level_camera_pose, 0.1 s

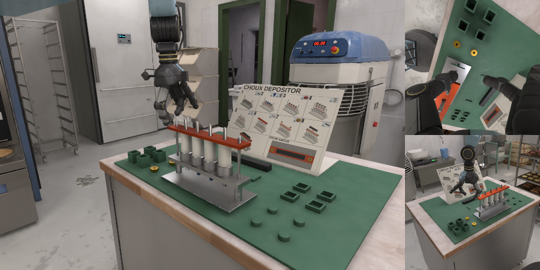R -105 182 844, 2 100 4, 39 -4 92, 53, tips 0 -44 170, 30 123 159, 0 32 160, -30 125 157. Camera 1277, -1 28 96, 100 2 0
R474546461502600504539496592053t500500500i500500500m500500500r500500500

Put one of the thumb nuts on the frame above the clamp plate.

R473553463502600505537495593041t500510487i500501499m500498500
